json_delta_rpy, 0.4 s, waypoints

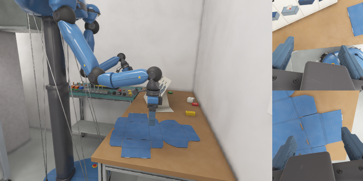R 570 -371 167, 0 0 -100, 0 -100 0, 94. L 407 260 229, 47 -11 -88, -38 -92 -9, 94. Base. Camera 545 -1135 507, -7 97 -25, 100 8 3

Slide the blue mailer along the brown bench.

{"right": {"position": {"x": 0.2, "y": 0.1, "z": -0.1}}, "left": {"position": {"x": -0.7, "y": -61.2, "z": -13.0}, "rotation": {"roll": 5.0, "pitch": 7.8, "yaw": -23.4}}}
